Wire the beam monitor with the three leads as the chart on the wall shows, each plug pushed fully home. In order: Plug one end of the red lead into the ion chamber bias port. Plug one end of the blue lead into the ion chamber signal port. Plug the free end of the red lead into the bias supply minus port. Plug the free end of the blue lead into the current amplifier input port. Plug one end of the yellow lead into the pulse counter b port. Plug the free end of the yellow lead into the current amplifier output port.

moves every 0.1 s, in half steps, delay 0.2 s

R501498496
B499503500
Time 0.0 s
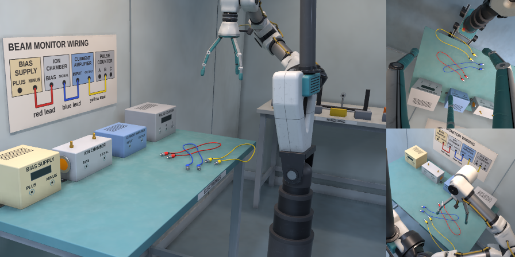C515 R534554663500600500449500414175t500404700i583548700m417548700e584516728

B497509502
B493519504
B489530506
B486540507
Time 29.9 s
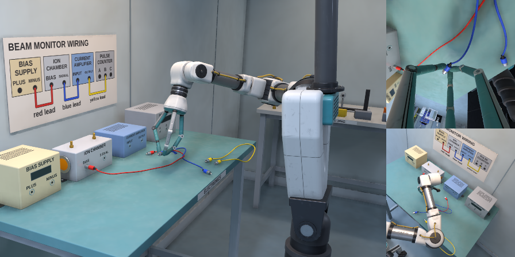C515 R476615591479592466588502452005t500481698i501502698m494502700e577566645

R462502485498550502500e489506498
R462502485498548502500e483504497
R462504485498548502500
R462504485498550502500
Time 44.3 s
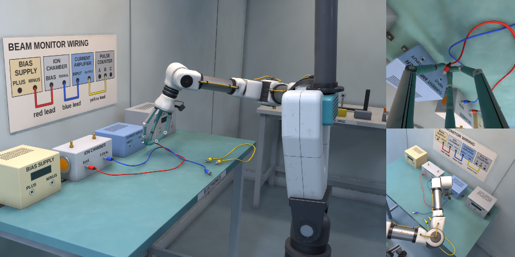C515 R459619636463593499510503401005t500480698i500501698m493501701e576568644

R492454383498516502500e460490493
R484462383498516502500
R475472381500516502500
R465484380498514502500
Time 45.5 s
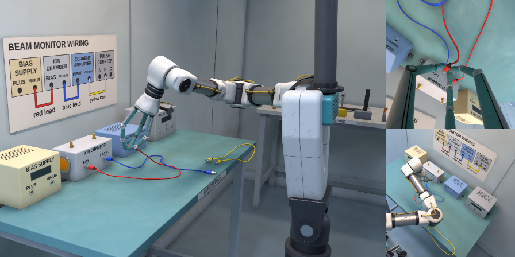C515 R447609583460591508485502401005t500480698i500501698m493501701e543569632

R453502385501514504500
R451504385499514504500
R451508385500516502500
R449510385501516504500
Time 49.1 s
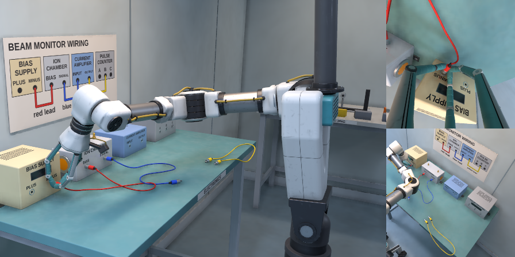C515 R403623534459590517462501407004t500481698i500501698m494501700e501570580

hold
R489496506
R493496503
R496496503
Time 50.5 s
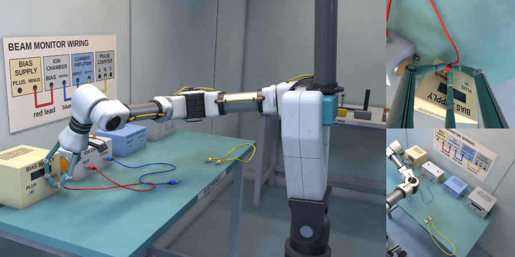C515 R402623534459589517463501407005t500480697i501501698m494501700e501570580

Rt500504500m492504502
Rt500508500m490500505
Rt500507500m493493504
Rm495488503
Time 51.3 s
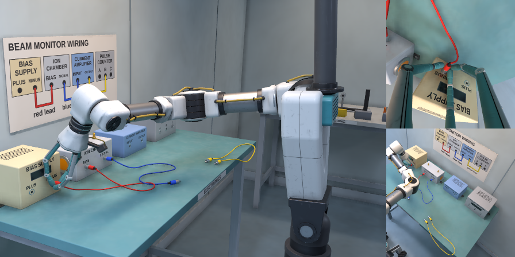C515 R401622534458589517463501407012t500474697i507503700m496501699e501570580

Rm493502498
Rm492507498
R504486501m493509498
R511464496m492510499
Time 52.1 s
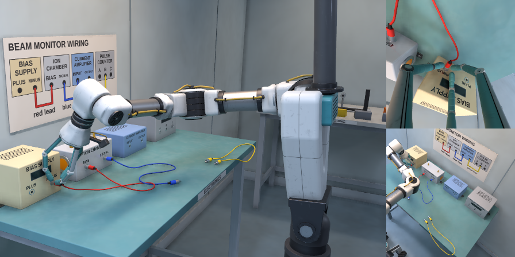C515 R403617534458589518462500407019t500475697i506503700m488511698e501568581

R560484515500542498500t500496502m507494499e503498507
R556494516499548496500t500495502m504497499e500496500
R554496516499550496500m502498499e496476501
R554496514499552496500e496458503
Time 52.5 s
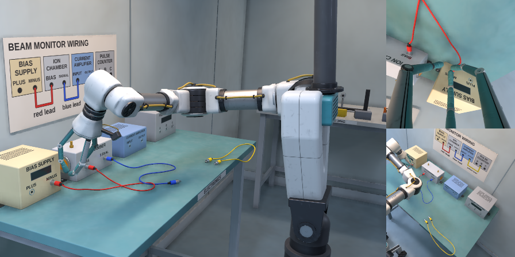C515 R414613537462589523449500414016t500471699i506503700m493505700e503567585

R554498516500552498500e497442507
R554498518500552498500e500434508
R554498518500552498500e502432508
R554498518499552496500e501430504
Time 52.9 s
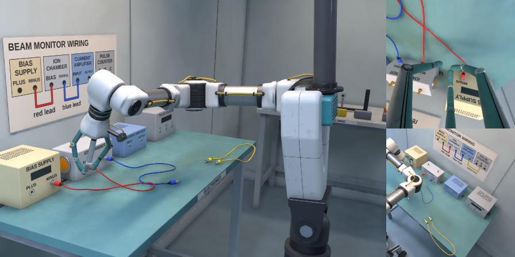C515 R422612541470590531429501430017t500469699i506503700m494503699e502562585

R554498518497552496500e503428504
R555498520497552496500e507428507
R555496522498552498500e509426506
R555496522498552498500e511426504
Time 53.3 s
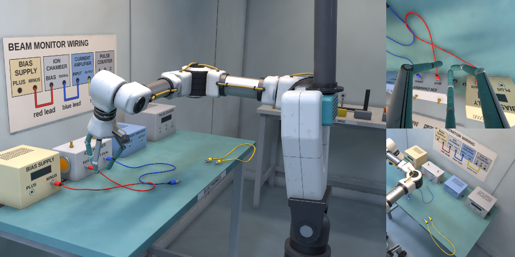C515 R433613545482590539410501456017t500469699i506503700m494503699e503551587

R555496522498552498500e513426502
R555496520498552498500e514428499
R555496522498552498500e516450509
R555498522498552498500e513476516
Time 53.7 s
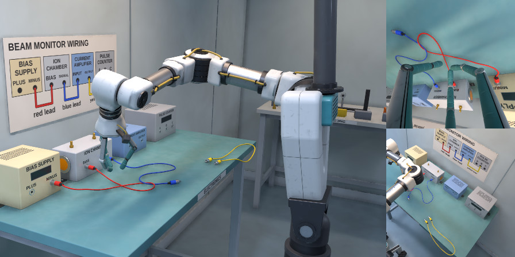C515 R443613549495591541401501484017t500469699i506503700m494503699e505538588

R553498522498552498500e516480521
R554498524498552498500e518468517
R554498524498552498500e520466521
R556498524498552500500
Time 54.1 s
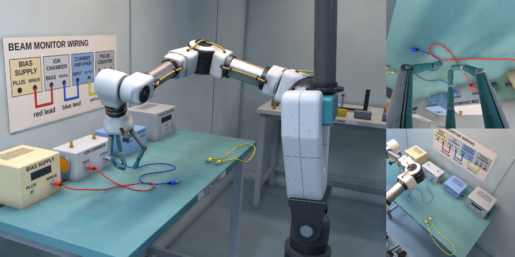C515 R452613552507592540401502513017t500469699i506503700m494503699e507531590

R556500524498552500500
R554498524498552500500
R554498524498552500500
R556500524498552500500
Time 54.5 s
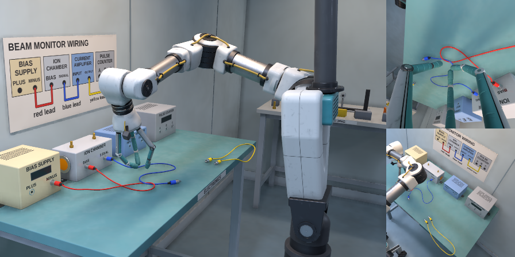C515 R462613556517592535409502541017t500469699i506503700m494503699e511527594

R558504526498550500500
R558508526498550500500
R556512526498550500500e533500547
R552518525498552500500e535502546
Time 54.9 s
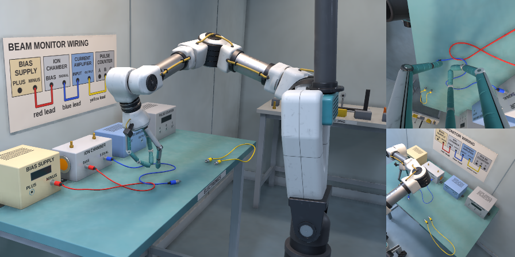C515 R470613559525593528422502562017t500469699i506503700m494503699e515526601

R555524522498548500500e537502546
R559530523498540500500
R554530518500526500500
R537520511500514500500
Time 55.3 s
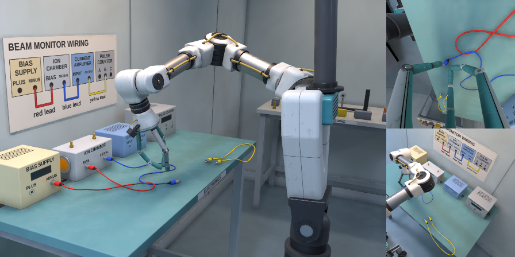C515 R480617563532593518445503583017t500469699i506503700m494503699e521526609

hold
hold
hold
hold
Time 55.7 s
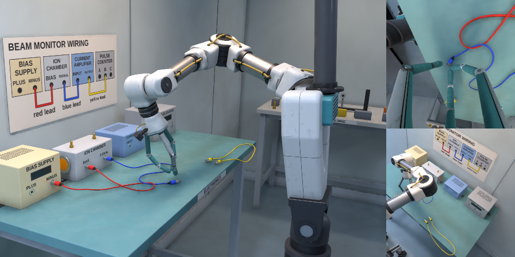C515 R486620565533593515453503588017t500469699i506503700m494503699e526527614

R500514500
R500530502500498500500
R503544504
R503546506
R503538504500498500500
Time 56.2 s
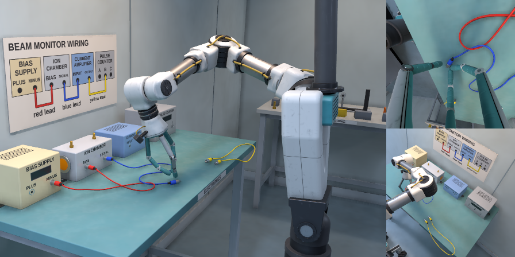C515 R486623565533593515452503588017t500469699i506503700m494503699e525528614

R500528502
R502522500
R502518498
R502512498
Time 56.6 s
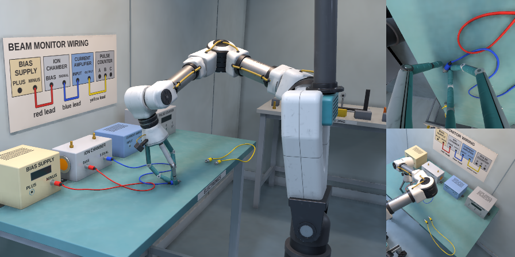C515 R486629566533593515451503587017t500469699i506503700m494503699e524532615

Ri502501501
Ri505502503
Rt500498501i507503504
Ri510504505
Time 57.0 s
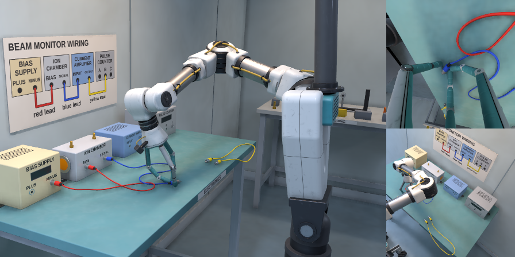C515 R486631566533593515451503587015t500469699i503502698m493503700e524533615

Ri512504506
Rt500505500i499499501m505498500
hold
Rt500506500
Rt500505500
Rt500505500
Rt500506500
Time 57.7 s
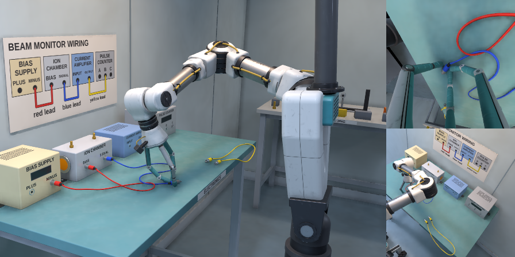C515 R486630566533593515451503587013t500472700i502502699m493502701e524533615

hold
Rt500506500
Rt500506500
hold
Rt500506500
R502508502t500503499m506499498
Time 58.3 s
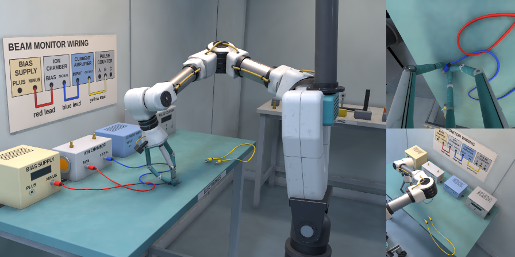C515 R486630566533593515451504587010t500476700i502502699m493502701e524533615

Rt500514495i486491493m519491491
Rt500524491i474484485m532483483
R502500500t500531488i465480478m540479475
R504494499m539479476
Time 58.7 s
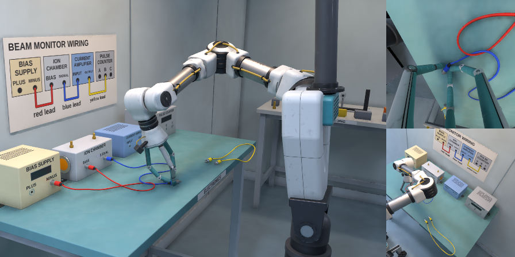C515 R486631566533593515451504587006t500479699i502501698m494502700e524533615

R504488499
R504480497t500525491i470481482m536481479
R501468496t500519494i477485487m529485484
R501460496
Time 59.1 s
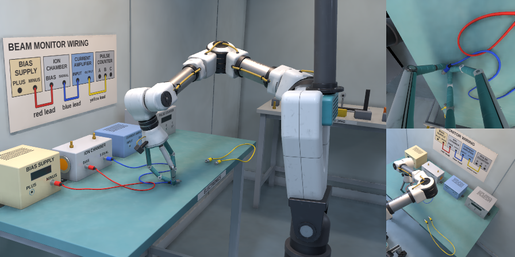C515 R486630566533593515451503587005t500481698i501502698m494501700e524533615

R499452496m529485485
R501448496
R502460498
hold
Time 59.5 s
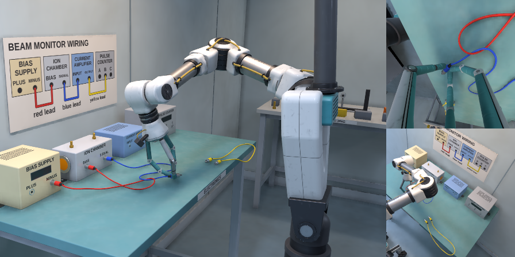C515 R486624566533593515451503587005t500481698i501502698m494501700e525530615

R502492498
hold
hold
R498492502500490500500
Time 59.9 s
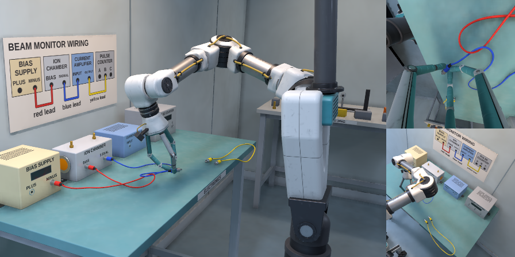C515 R486620566533593515451503587005t500481698i501502698m494501700e526528616

R496488511502480500500e500494498
R494480520502466500500e504488499
R491476526502458500500
R489474529502452500500
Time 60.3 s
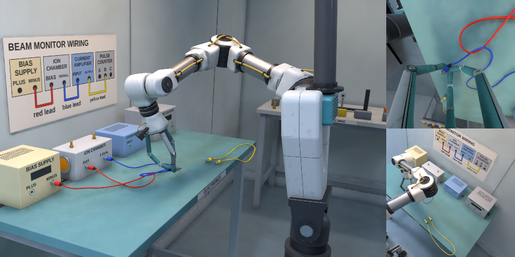C515 R486619567532593518446503584005t500481698i501502698m494501700e526528615

R488474533502450500500
R488476535502450500500
R491480536502450500500
R493486538502450500500
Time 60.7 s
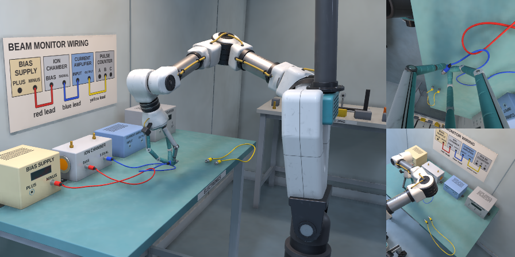C515 R483616573527593526426502567005t500481698i501502698m494501700e527526616

R491490540502448500500
R490496543502448500500
R488498543502448500500e527504523
R488502543502450500500
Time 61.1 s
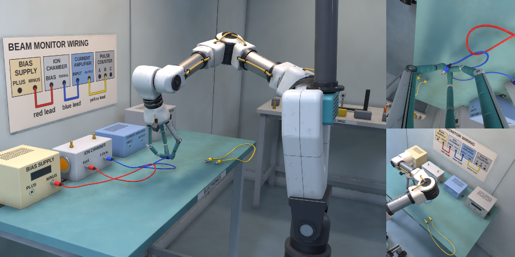C515 R481613581518593533410502544005t500481698i501502698m494501700e531525619

R488504543502450500500
R488502543504450499500
R488502543502450502500
R490502543502448502500
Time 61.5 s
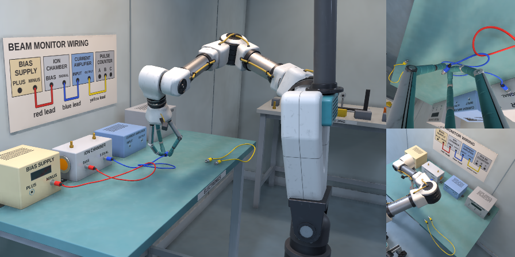C515 R479614588510592537402502520005t500481698i501502698m494501700e535526623

R490504543502448502500
R490504543502448502500e549512533
R490506541502450502500e551510533
R490504541502450502500
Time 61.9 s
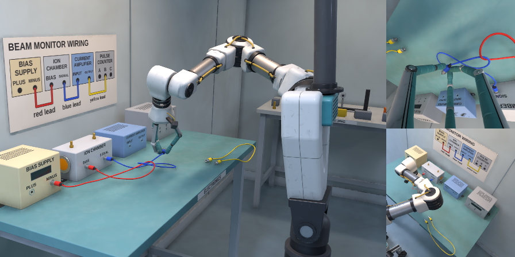C515 R475615597497592539401502488005t500481698i501502698m494501700e542528628

R491504540502450502500
R492504542502450500500
R490504545502448500500
R488504545502448502500
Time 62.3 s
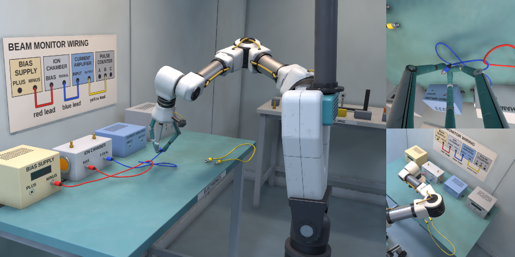C515 R472616604485592538408501460005t500481698i501502698m494501700e550530633

R488504545500448502500
R488504545500450502500
R488504545500450502500
R486506545500450502500e563516520
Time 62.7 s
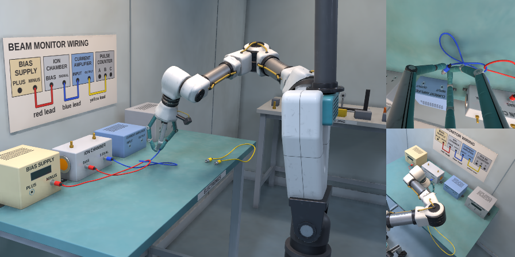C515 R469617612475591532423502436005t500481698i501502698m494501700e560533638

R484506544502450502500
R482506542502448502500
R477508541500450502500
R471512538500456502500
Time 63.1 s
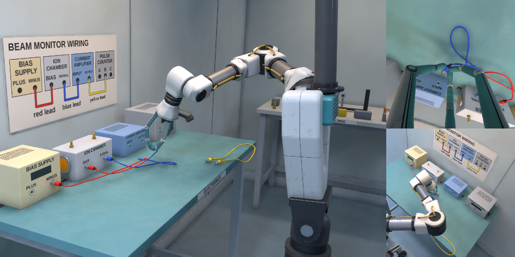C515 R466618619466591524444501417005t500481698i501502698m494501700e569536642

R462514534500464502500
R453516529
R448516524500488502500
R451510522
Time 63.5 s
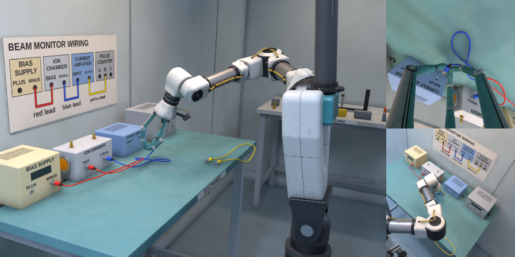C515 R461620624461591516464501407005t500481698i501502698m494501700e573539643

R461504518
R474498511
Re487496496
R496496499
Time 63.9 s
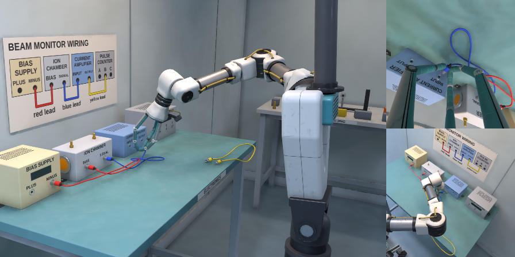C515 R452623629460591514469501405005t500481698i501502698m494501700e568540642

hold
hold
hold
R498498500500498500500t500525491i470481482m536481479
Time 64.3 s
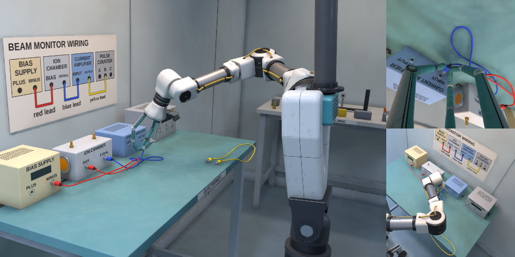C515 R451623629460591514469501405005t500481698i501502698m494501700e567539642

R493498503t500526491i469481481m537481478
R489498504i469480481m537480478
R489498504502498502500
R488496502i469480481
R491494504
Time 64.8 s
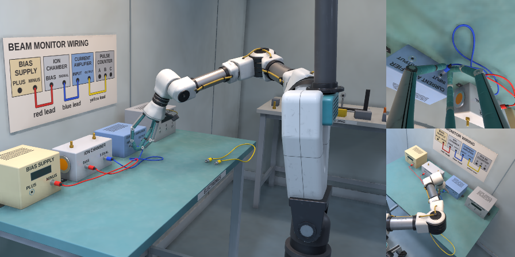C515 R450623630460591513469501405005t500481698i500502698m494501700e566539642

R489494504500500500500
R489494504
R487496505t500528490i467479479m540479476
R485496505t500531488i462477475m544476472
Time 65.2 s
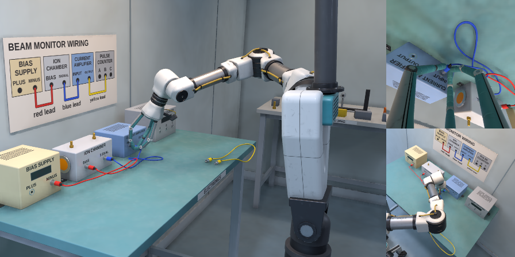C515 R448623631460590514470501405005t500481698i501502698m494502700e565539641

R483496507t500535485i458474470m547474467
R481494508t500537484i456473468m549473465
hold
R488492502t500536485
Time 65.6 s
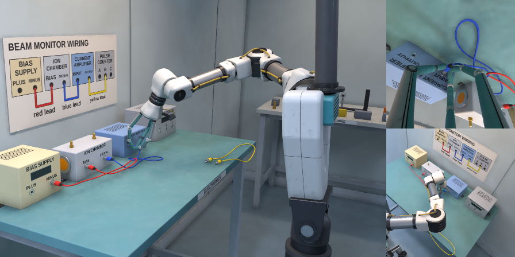C515 R447623631460591513470501405004t500482697i501502698m495502700e564539641

R494492501
R500494498
hold
hold
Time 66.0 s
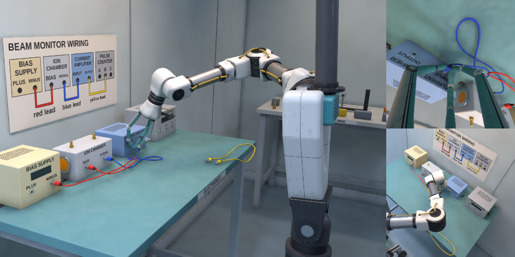C515 R446622631460591513470501405004t500482697i501503698m495502700e563539641

Ri457473469
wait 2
Rt500486500i505501502m500501500
hold
Rt500486499
